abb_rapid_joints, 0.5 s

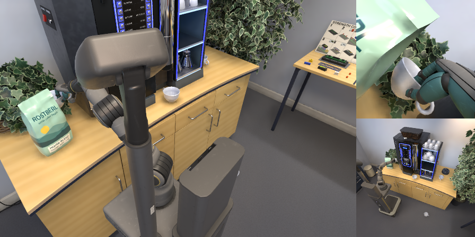R joints -25 32 -43 83 86 39 -79, 667 26 1027, 39 14 -91, 86 31 41, 0, tips 13 31 104, 18 42 105, 5 44 106. Torso joints 480. Base. Camera -314 354 1667, 48 -60 -64, -76 -65 3
MoveAbsJ [-25.3,31.9,-43.4,82.6,85.6,38.7,-79.2], vmax, fine, tool0;
g_MoveTo 0.0;
Set_thumb [12.6,30.6,104.1];
Set_index [18.3,41.7,105.1];
Set_middle [4.7,43.9,105.9];
Set_torso [480.3];
Set_base [0.0,0.0,0.0];

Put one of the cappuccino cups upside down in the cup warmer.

MoveAbsJ [-72.2,28.5,-87.5,93.3,44.9,26.2,-18.7], vmax, fine, tool0;
Set_thumb [15.6,51.6,95.1];
Set_index [16.7,29.6,98.4];
Set_middle [4.3,35.0,101.2];
